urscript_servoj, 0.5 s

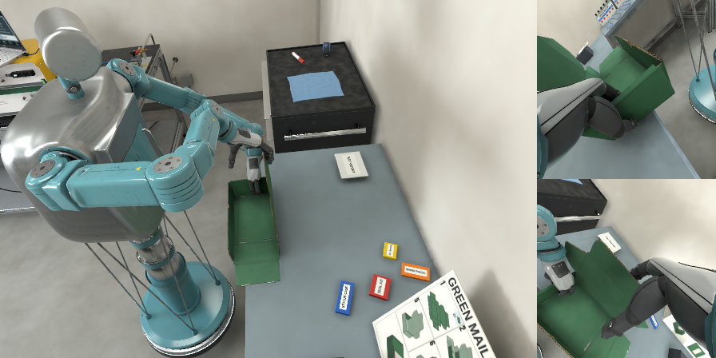R joints 101 19 -99 110 63 -76 85, 443 1 286, -7 -1 -100, 98 21 -7, 96, tips 15 -12 123, 21 106 124, 4 106 125. L joints 40 34 -58 80 81 -59 -61, 427 135 25, 0 1 -100, -6 100 1, 12, tips 15 -36 122, 21 -63 124, 5 -63 124. Torso joints 436. Base. Camera 542 -791 988, -5 71 -70, 100 -3 -9
servoj([1.7686, 0.3232, -1.7262, 1.9138, 1.0918, -1.3296, 1.4786]) # right
rq_move(0) # right
set_thumb([0.015, -0.012, 0.123]) # right
set_index([0.021, 0.106, 0.124]) # right
set_middle([0.004, 0.106, 0.125]) # right
servoj([0.6937, 0.5870, -1.0088, 1.4030, 1.4136, -1.0291, -1.0584]) # left
rq_move(222) # left
set_thumb([0.015, -0.036, 0.122]) # left
set_index([0.021, -0.063, 0.124]) # left
set_middle([0.005, -0.063, 0.124]) # left
set_torso([0.436])
set_base([0.000, 0.000, 0.0000])

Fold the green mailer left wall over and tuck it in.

servoj([1.7740, 0.3241, -1.7219, 1.9146, 1.0980, -1.3328, 1.4762]) # right
set_thumb([0.015, -0.013, 0.123]) # right
servoj([0.7043, 0.5972, -1.0360, 1.4197, 1.4227, -1.0164, -1.0491]) # left
rq_move(206) # left
set_thumb([0.015, -0.033, 0.122]) # left
set_index([0.021, -0.066, 0.125]) # left
set_middle([0.004, -0.067, 0.125]) # left
set_torso([0.433])
set_base([0.000, 0.000, 0.0001])
